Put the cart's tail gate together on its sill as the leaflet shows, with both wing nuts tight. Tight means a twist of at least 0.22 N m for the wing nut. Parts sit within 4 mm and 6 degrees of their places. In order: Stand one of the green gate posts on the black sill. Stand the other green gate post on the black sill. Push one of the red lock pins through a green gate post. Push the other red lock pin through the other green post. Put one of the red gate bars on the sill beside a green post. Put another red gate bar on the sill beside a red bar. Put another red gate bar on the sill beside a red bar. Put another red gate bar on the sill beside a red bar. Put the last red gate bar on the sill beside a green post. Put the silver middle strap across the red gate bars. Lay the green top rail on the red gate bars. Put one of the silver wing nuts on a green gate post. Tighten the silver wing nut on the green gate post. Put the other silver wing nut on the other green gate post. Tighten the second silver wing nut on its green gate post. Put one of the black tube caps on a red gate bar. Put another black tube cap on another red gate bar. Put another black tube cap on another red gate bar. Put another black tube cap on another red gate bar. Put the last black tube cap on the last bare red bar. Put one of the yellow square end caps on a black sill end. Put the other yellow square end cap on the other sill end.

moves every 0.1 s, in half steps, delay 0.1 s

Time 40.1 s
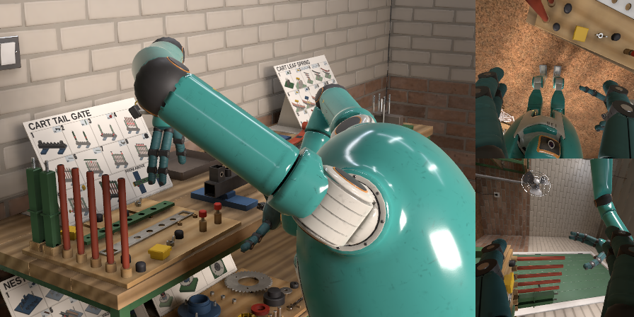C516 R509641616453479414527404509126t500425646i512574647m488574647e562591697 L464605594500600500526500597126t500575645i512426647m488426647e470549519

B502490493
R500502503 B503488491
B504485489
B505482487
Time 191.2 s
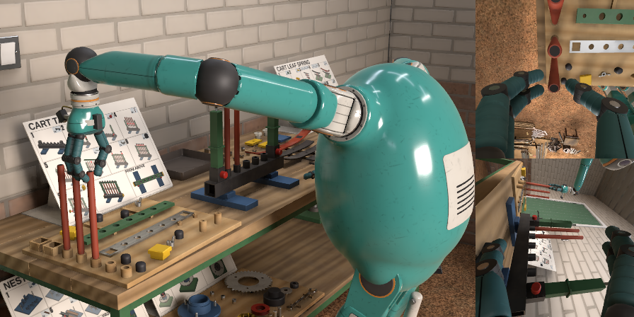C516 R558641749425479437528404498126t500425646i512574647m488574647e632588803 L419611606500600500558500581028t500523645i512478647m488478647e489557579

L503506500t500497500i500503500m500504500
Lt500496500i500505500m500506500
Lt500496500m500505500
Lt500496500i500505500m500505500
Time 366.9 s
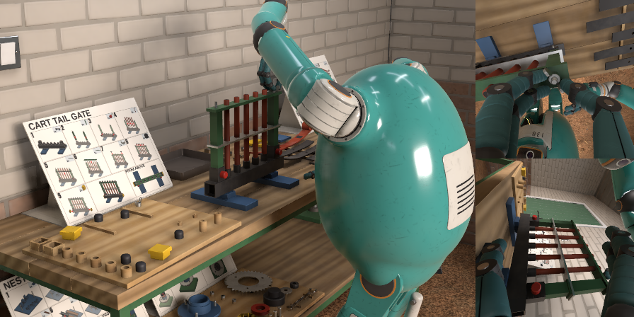C516 R558641749425479437528404498126t500425646i512574647m488574647e632588803 L527593771500600500578500563014t500516645i512483647m488487646e521550698

L500500500500504500500m500501499
L500500500500506500500
L500502500500510500500t500498500
L500502500500512500500t500498499
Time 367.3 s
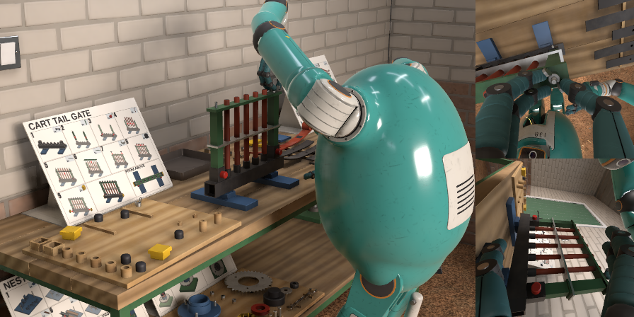C516 R558641749425479437528404498126t500425646i512574647m488574647e632588803 L527593771499600500580500560013t500515645i512482647m488488645e521550698

L500502500498512499500t500497499i500506498
L500502500498508499500
L500502500500506500500t500496498m500501500
L500502500500506500500t500495498i500507498
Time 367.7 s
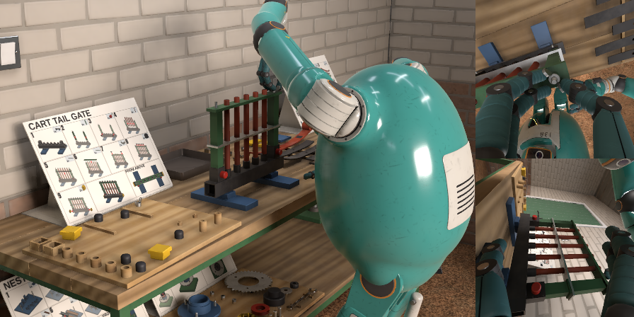C516 R558641749425479437528404498126t500425646i512574647m488574647e632588803 L527593771500600500584500555014t500516645i512482647m488488645e521551698

L500502500500506500500t500494498m500502500
L500502500500506500500t500493497i500508497m500503499
L500502500500506500500
L500500500500506500500t500493498i500508498
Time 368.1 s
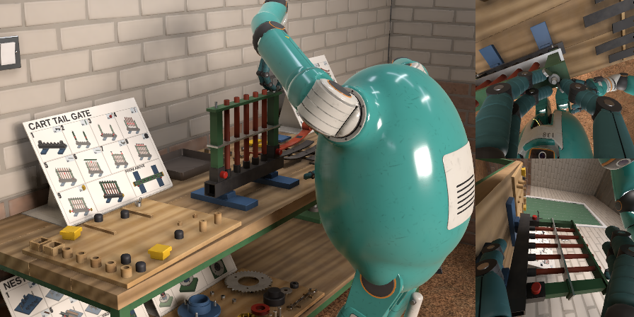C516 R558641749425479437528404498126t500425646i512574647m488574647e632588803 L527593771500600500585500552012t500515645i512482647m488490645e521550698

L500500500500506500500t500494498
L500500500500506500500t500493498i500509498
L500500500500508500500
Lt500495498i500508497m500499500
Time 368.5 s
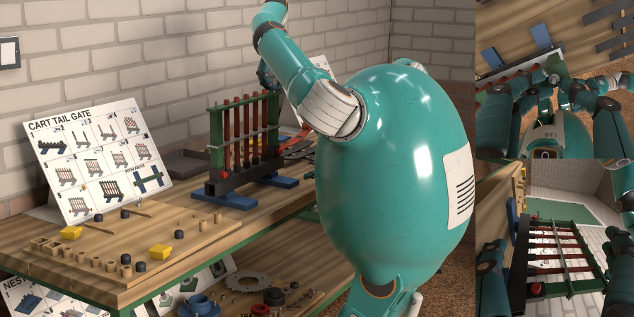C516 R558641749425479437528404498126t500425646i512574647m488574647e632588803 L527593771500600500587500549011t500515645i512482647m488491645e521550698

L500500500500506500500t500496499i500507498m500498501
L500502500500506500500t500497499i500506498m500497501
L500502500501506498500
L499500502501508498500t500497499
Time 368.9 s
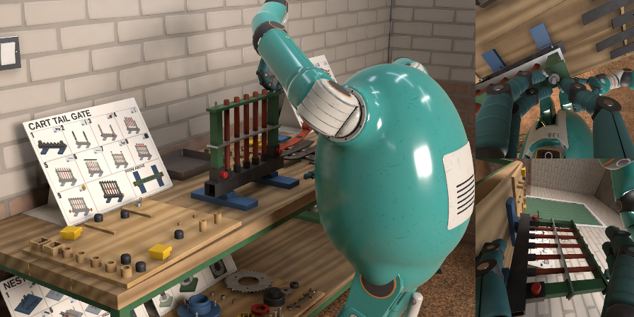C516 R558641749425479437528404498126t500425646i512574647m488574647e632588803 L527593771499600500589500546013t500516645i512482647m488490645e521550698

L499502502500508500500
L502502501500506500500t500496499
L502502501500506500500t500495498i500507498m500501500
L499500502500498500500
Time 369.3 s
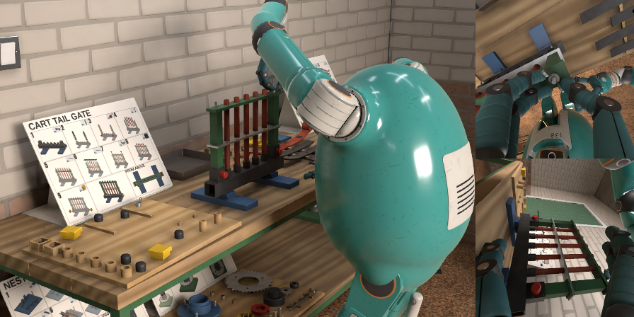C516 R558641749425479437528404498126t500425646i512574647m488574647e632588803 L527593771500600500590500543013t500516645i512481647m488489645e520551698

hold
hold
hold
hold
L500500500500508500500
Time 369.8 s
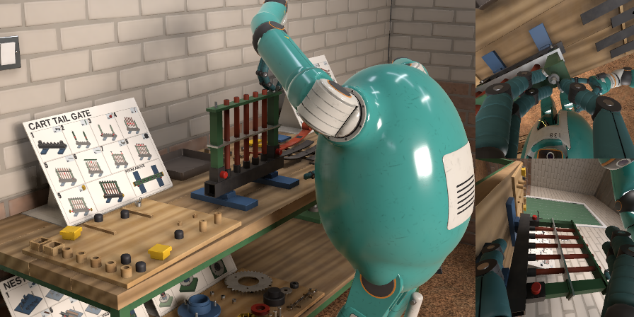C516 R558641749425479437528404498126t500425646i512574647m488574647e632588803 L527593771500600500589500545013t500515645i512481647m488490645e521551698

L500500500500512500500
L500500500500514500500t500497499m500499500
L500500500500512500500t500496499
L500500500500508500500
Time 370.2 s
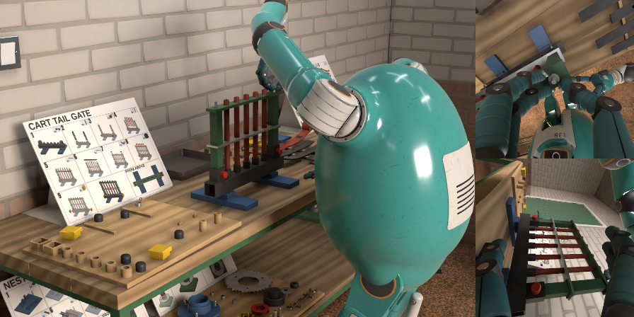C516 R558641749425479437528404498126t500425646i512574647m488574647e632588803 L527593771500600500592500538013t500516645i512481647m488489645e520551698

Li500508498m500501500
Lt500495498m500501500
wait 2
L502500501500488500500t500498499i500504499
L502500501500478500500t500501500i500501500
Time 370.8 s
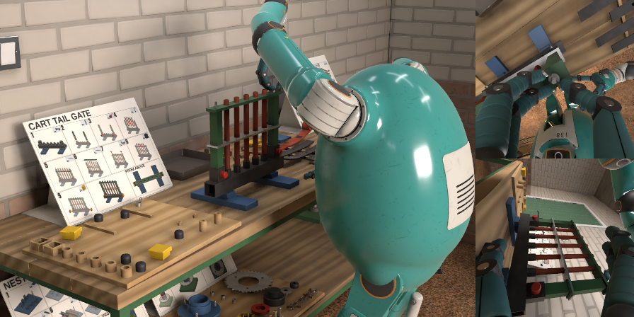C516 R558641749425479437528404498126t500425646i512574647m488574647e632588803 L527593771500600500593500537013t500516645i512481647m488490645e520551698

L502498501500480500500t500502500i500498500m500498500
L502494501500488500500t500501500i500499500m500499500
L500484500t500502500i500498500m500497500
L500476497t500501500m500499500
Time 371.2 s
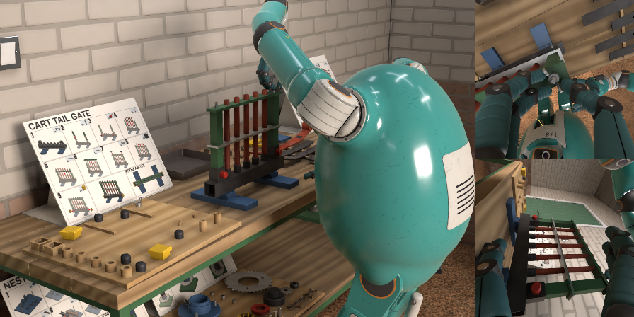C516 R558641749425479437528404498126t500425646i512574647m488574647e632588803 L527592771500600500587500550016t500517645i512480647m488489645e521550698

L500470497t500506500i500495499m500492500
L498472499i500498499m500491501
L498482499
Lm500495501
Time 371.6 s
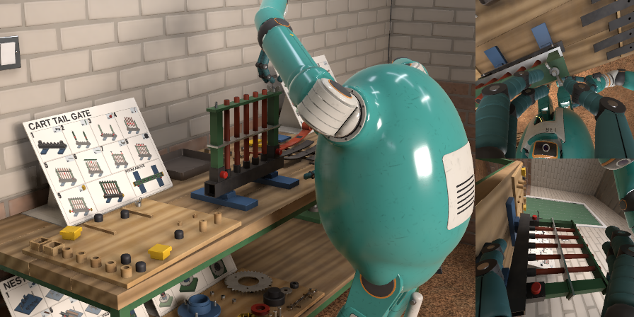C516 R558641749425479437528404498126t500425646i512574647m488574647e632588803 L527586771500600500587500550024t500521645i512477647m488483646e524548699

Li500501500
hold
L500500500500498500500
L494500495500494500500
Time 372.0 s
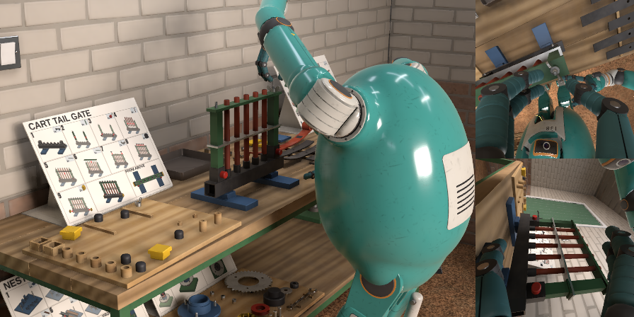C516 R558641749425479437528404498126t500425646i512574647m488574647e632588803 L527586770500600500587500550028t500523645i512478646m488479646e525548699

L486500489500490500500
L475498480500484500500
L467496471501476498500
L458498460501468498500
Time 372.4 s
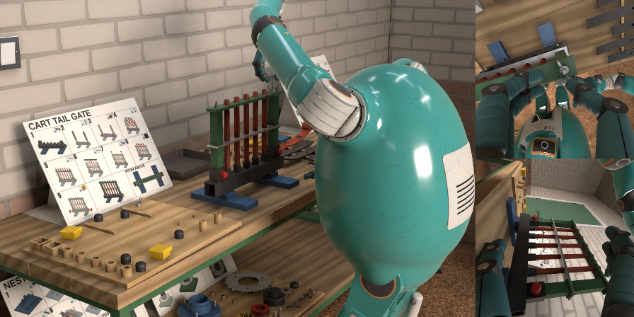C516 R558641749425479437528404498126t500425646i512574647m488574647e632588803 L524585767499600500581500558028t500523645i512478646m488479646e520547696

L451498455500464500500
L449498456498464499500
L449498456498462499500
L448498453500462500500
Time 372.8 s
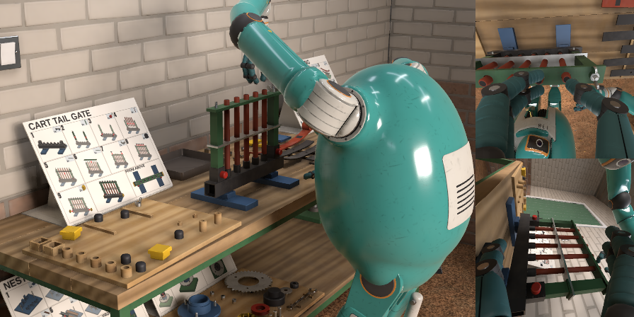C516 R558641749425479437528404498126t500425646i512574647m488574647e632588803 L513585758500600500563500578028t500523645i512478646m488479646e506544687

L447498451500462500500
L447498451498462499500
L445498453498464499500
L441502455500464500500
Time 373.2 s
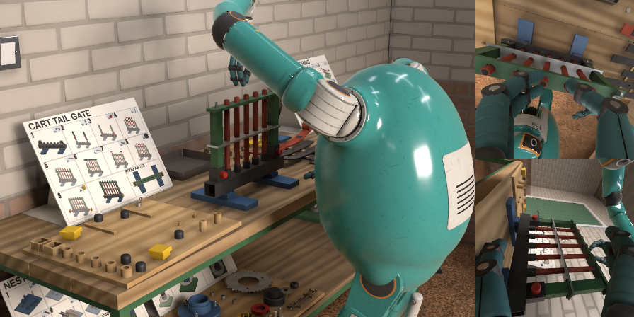C516 R558641749425479437528404498126t500425646i512574647m488574647e632588803 L501584747500600500538500592028t500523645i512478646m488479646e495543676

L436506455500464500500
L431508454498464499500
L430510453498464499500
L427514451499464502500e474500450
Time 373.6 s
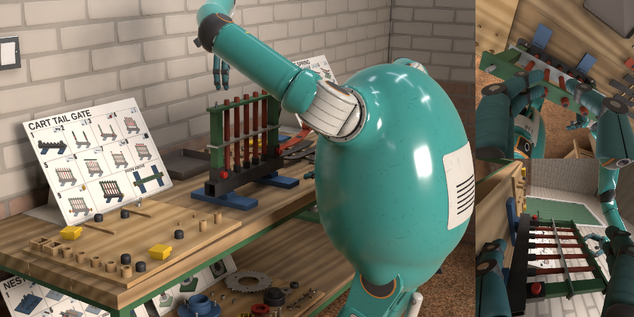C516 R558641749425479437528404498126t500425646i512574647m488574647e632588803 L487586737501600500511500599028t500523645i512478646m488478646e487543665

L426514448499464502500
L430510446500464500500
L430510446500464500500
L429510445500462500500
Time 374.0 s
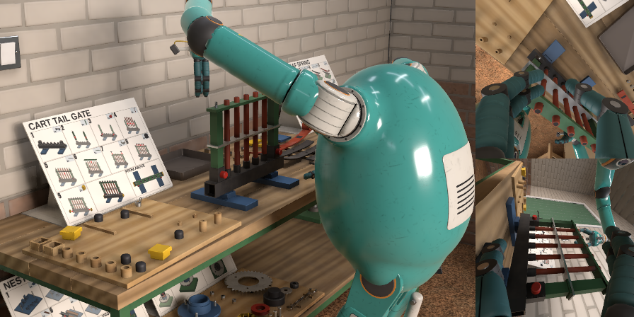C516 R558641749425479437528404498126t500425646i512574647m488574647e632588803 L472588726500600500484500599028t500523645i512478646m488478646e482544654

L430512446500462500500
L435518450500464500500
L439526455500464500500
L445538463499464502500
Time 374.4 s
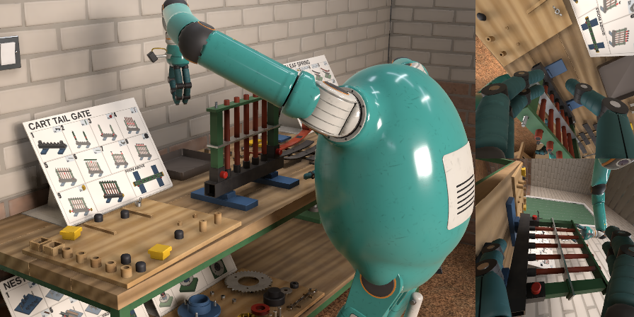C516 R558641749425479437528404498126t500425646i512574647m488574647e632588803 L457592714500600501457500590028t500523645i512478646m488478646e477546644

L450550472499464502500
L460564483500464500500
L468574489500462500500
L468580492500462500500e490526497
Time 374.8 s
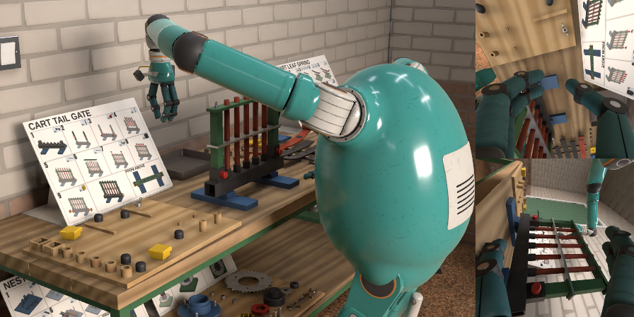C516 R558641749425479437528404498126t500425646i512574647m488574647e632588803 L447604709500600500434500575028t500523645i512478646m488478646e474551640

L468580492500462500500
L466578491500462500500
L463578488500464500500
L465578489500464500500
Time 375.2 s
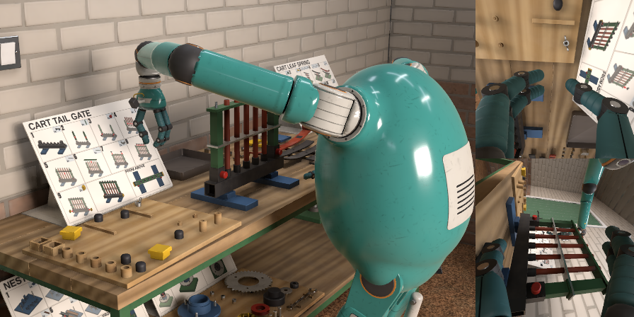C516 R558641749425479437528404498126t500425646i512574647m488574647e632588803 L440621707500600500415500553028t500523645i512478646m488478646e472558639

L469578490500466500500
L472570493500472500500
L475560495502480501500
L481554498500486503500
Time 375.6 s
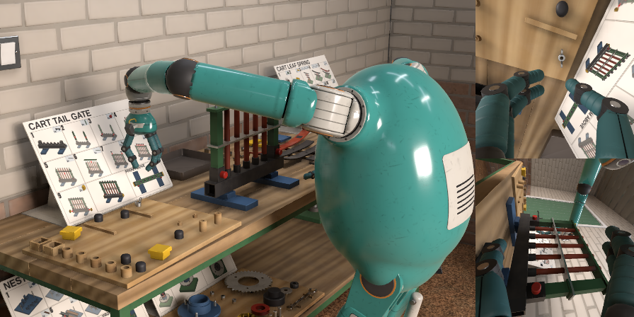C516 R558641749425479437528404498126t500425646i512574647m488574647e632588803 L433637705501600500405501532028t500523645i512478646m488478646e470566641

L486548499
L490544500500498500500
L493542499
L494536501
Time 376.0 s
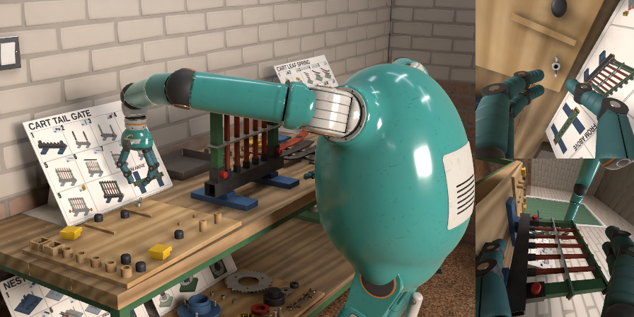C516 R558641749425479437528404498126t500425646i512574647m488574647e632588803 L430648705500600500404500527028t500523645i512478646m488478646e469572643

L493528499
L496520499
L499514502
L500506500
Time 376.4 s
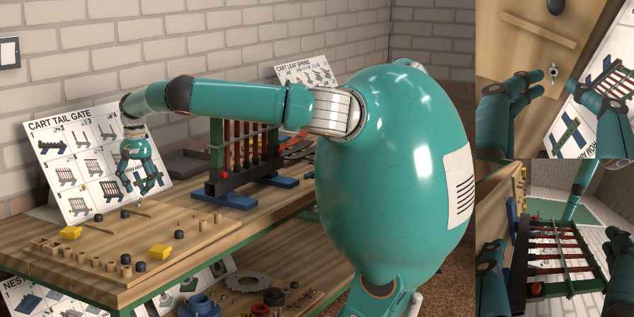C516 R558641749425479437528404498126t500425646i512574647m488574647e632588803 L429653705500600500404500527028t500523645i512478646m488478646e469576644

hold
hold
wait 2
L500502500
L500504500
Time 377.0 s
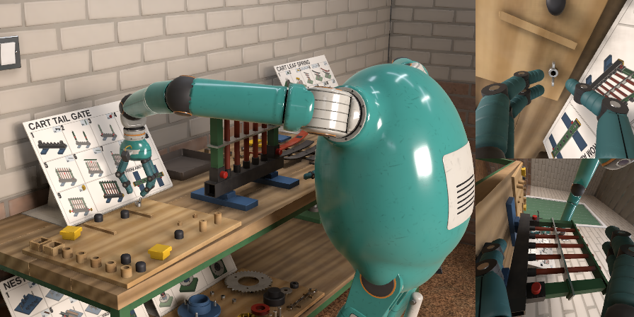C516 R558641749425479437528404498126t500425646i512574647m488574647e632588803 L429654705500600500404500527028t500523645i512478646m488478646e469577644

L501508498t500496499i500503499m500503499
L500510500t500499500i500501500m500501500
L500512500t500496499i500503499m500503499
L499510502t500500501i500500501m500500501
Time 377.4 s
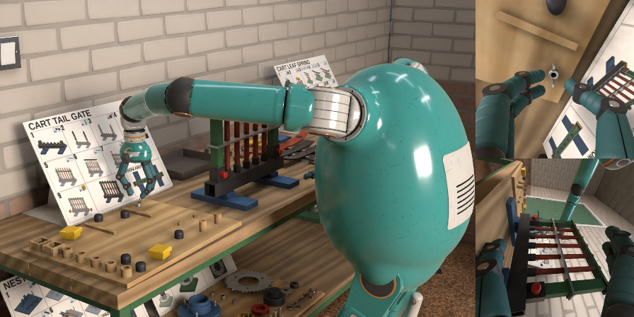C516 R558641749425479437528404498126t500425646i512574647m488574647e632588803 L429656704500600500404500527024t500521645i512479646m488480646e469577644

L497510500t500498500i500502500m500502500
L498512499t500501501i500499501m500499501
L501512498i500501500m500500501
L501510498m500499500
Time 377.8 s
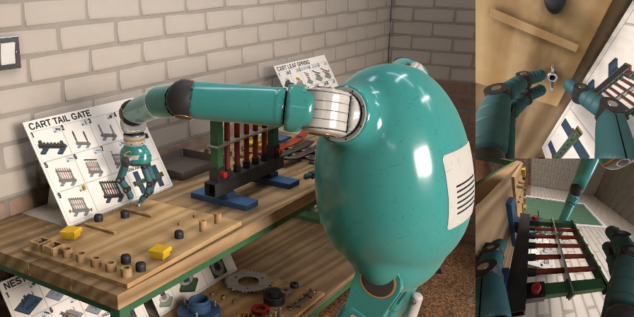C516 R558641749425479437528404498126t500425646i512574647m488574647e632588803 L429658704500600500404500527023t500520645i512480646m488480647e469579645

L500510500
L499508502
L499506502t500499500m500501500
L500504500
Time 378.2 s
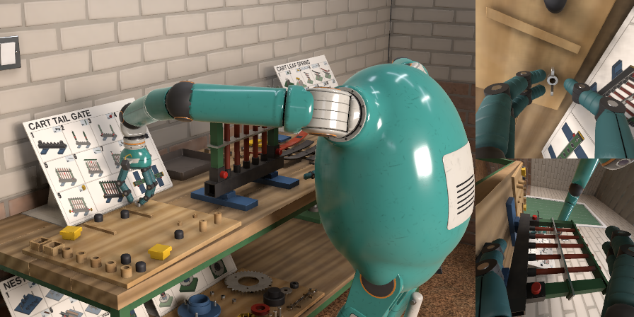C516 R558641749425479437528404498126t500425646i512574647m488574647e632588803 L429660704500600500404500527024t500521646i512481647m488480646e469580645

L500506500
L500506500
L502506501
L502504501
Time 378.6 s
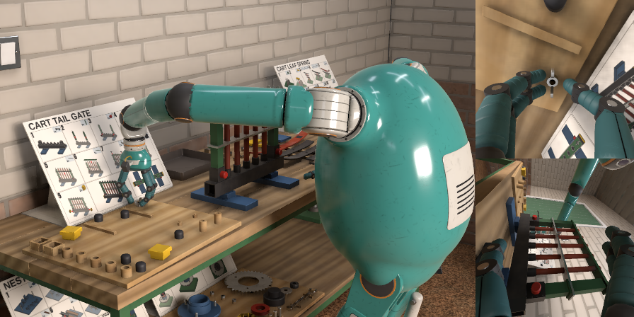C516 R558641749425479437528404498126t500425646i512574647m488574647e632588803 L429661704500600500404500527022t500520646i512481646m488481647e469581645

hold
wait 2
L498502499i500501500
hold
L497502497t500497499m500502499
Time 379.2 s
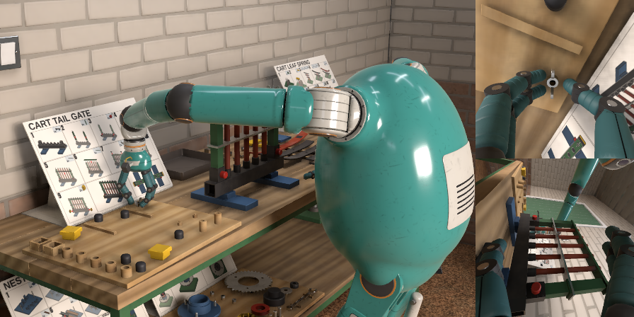C516 R558641749425479437528404498126t500425646i512574647m488574647e632588803 L429662704500600500404500527022t500520646i512481646m488481647e469581645

Lt500491497i500506498m500507498
Lt500485494i500511496m500512496
L498500499t500484493i500513495m500513495
L498500499t500506503i500497502m500497502
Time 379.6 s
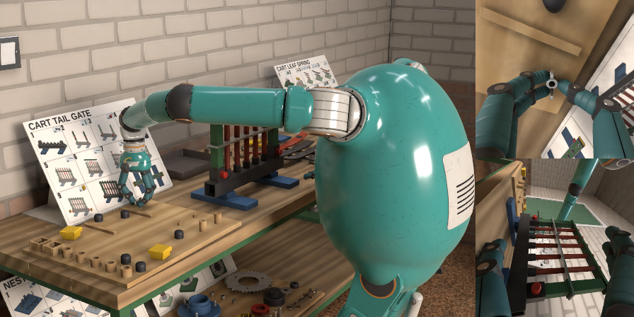C516 R558641749425479437528404498126t500425646i512574647m488574647e632588803 L428662704500600500404500527006t500511642i512487644m488488645e469581645

Lt500509504i500495503m500494503
Lt500511504i500494503m500493503
Lt500505501i500497501m500496501
Lt500495500i500505500m500505500
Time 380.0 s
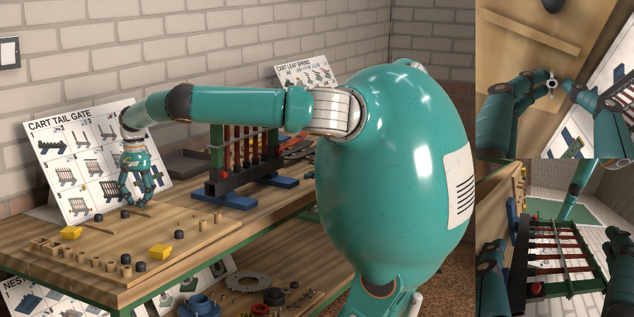C516 R558641749425479437528404498126t500425646i512574647m488574647e632588803 L428662704500600500404500527018t500519646i512483647m488483647e469581645

Lt500494500
hold
Lt500495500i500506500m500506500
Lt500499500i500506500m500506500
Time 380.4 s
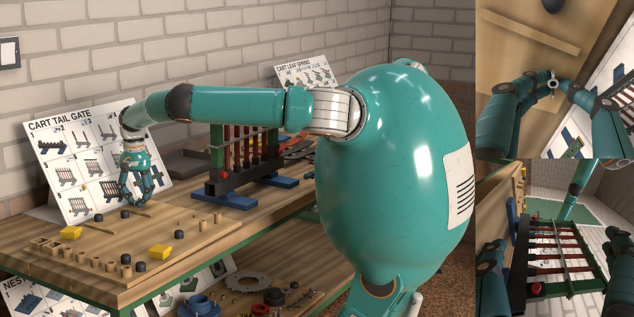C516 R558641749425479437528404498126t500425646i512574647m488574647e632588803 L428662704500600500404500527009t500514646i512488647m488488647e469581645

Lt500498499i500501499m500502499
Lt500494497i500503498m500503498
Lt500490496i500504497m500504497
L501502498t500489495i500507497m500506497
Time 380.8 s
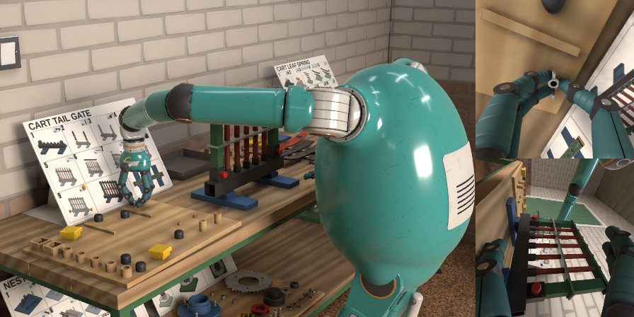C516 R558641749425479437528404498126t500425646i512574647m488574647e632588803 L428662704500600500404500527007t500514645i512489647m488489647e469581645

L503500500t500490496
L500498500m500507497
L499496502
L499494502
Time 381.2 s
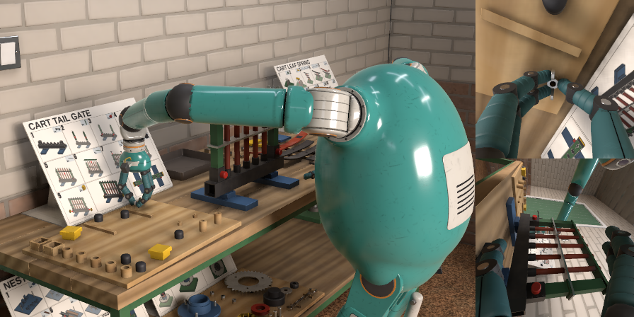C516 R558641749425479437528404498126t500425646i512574647m488574647e632588803 L428662704500600500404500527006t500512645i512489646m488490646e469581645

L502492501
L502490501
L500486500
L500484500
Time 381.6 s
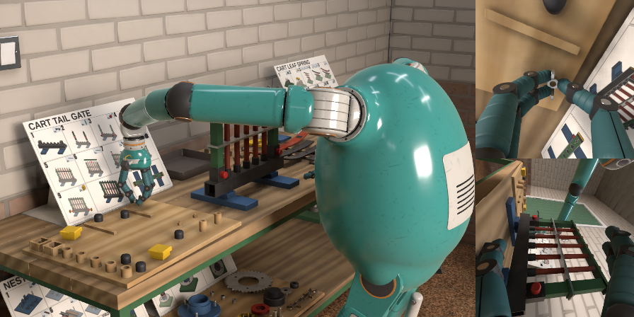C516 R558641749425479437528404498126t500425646i512574647m488574647e632588803 L428660704500600500404500527006t500512645i512489646m488490646e469580645

L502482501
L502482501
L501484498
L501488498
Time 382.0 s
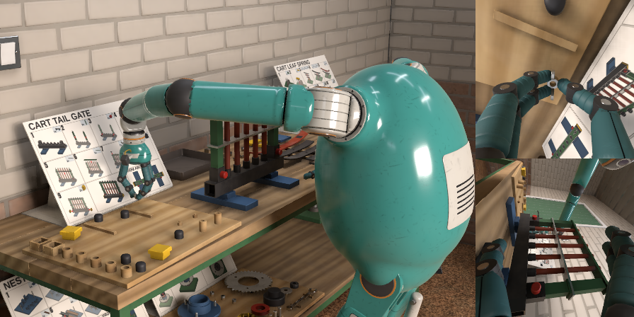C516 R558641749425479437528404498126t500425646i512574647m488574647e632588803 L429656704500600500404500527006t500512645i512489646m488490646e469578644

L501492498
hold
hold
hold
L502490501
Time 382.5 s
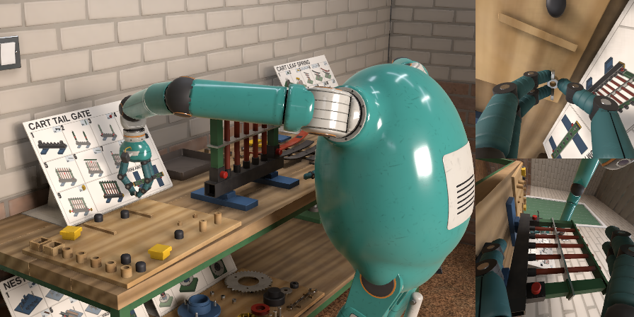C516 R558641749425479437528404498126t500425646i512574647m488574647e632588803 L429655704500600500404500527006t500512645i512489646m488490646e469577644

L505478504
L509462505500502500500
L513452503498504499500
L515436504500504500500e505458494
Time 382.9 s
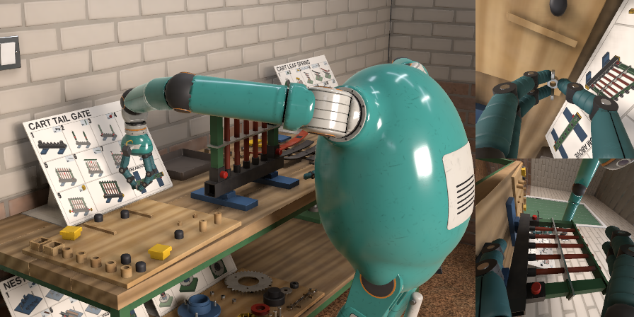C516 R558641749425479437528404498126t500425646i512574647m488574647e632588803 L430649705500600500404500528006t500512645i512489646m488490646e469574643

L517428504500504500500
L519422502500504500500
L522424502498504499500
L520422504498506499500
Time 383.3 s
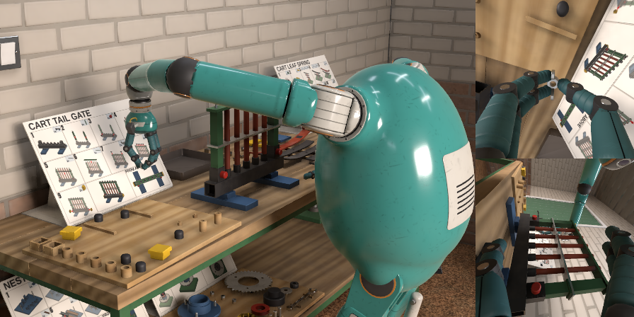C516 R558641749425479437528404498126t500425646i512574647m488574647e632588803 L434633705500600500405500531006t500512645i512489646m488490646e470565641

L519424502498506499500
L522428502500504500500
L526430503500504500500
L530430504500506500500
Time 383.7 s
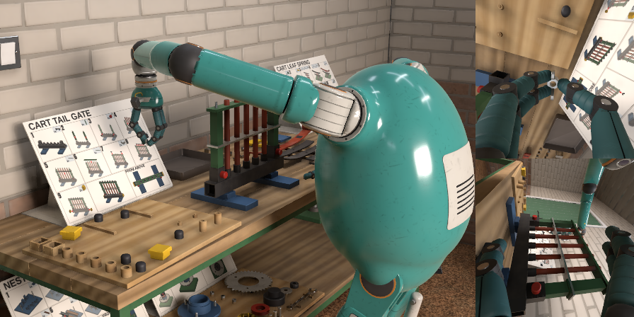C516 R558641749425479437528404498126t500425646i512574647m488574647e632588803 L439616706500600500406500535006t500512645i512489646m488490646e472557639

L536430506
L541432507498504499500
L543434507498506499500
L545436505
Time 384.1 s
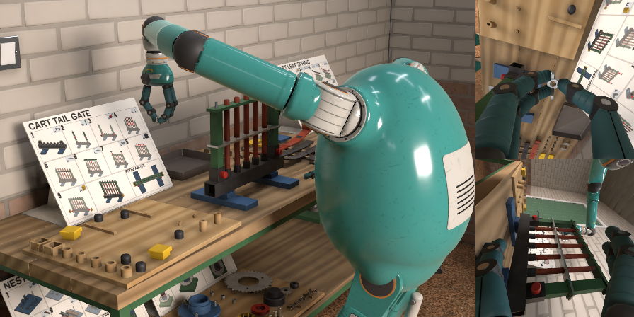C516 R558641749425479437528404498126t500425646i512574647m488574647e632588803 L447601707500600499408500538006t500512645i512489646m488490646e475550638

L546438504500504500500
L549444506500506500500e517466498
L549450509
L550464512498504499500
